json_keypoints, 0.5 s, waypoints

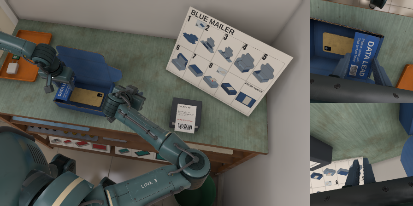R 492 -147 129, 64 -3 -77, 4 100 -1, 10. L 401 135 111, 0 0 -100, -23 97 0, 49. Base. Camera 146 -380 984, 36 17 -92, 44 -90 1
{"right": {"points": [415.0, -143.4, 220.9, 491.5, -162.2, 129.1, 492.6, -132.3, 128.8]}, "left": {"points": [401.1, 135.2, 230.8, 392.8, 168.8, 110.8, 408.9, 101.7, 110.8]}, "base": [0.0, 0.0, 0.000]}

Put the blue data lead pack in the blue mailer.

{"right": {"points": [415.0, -143.5, 221.2, 491.5, -162.2, 129.4, 492.6, -132.3, 129.1]}, "left": {"points": [438.9, 36.3, 217.6, 431.3, 67.8, 97.5, 446.6, 4.0, 97.7]}, "base": [-0.1, 0.0, 0.000]}
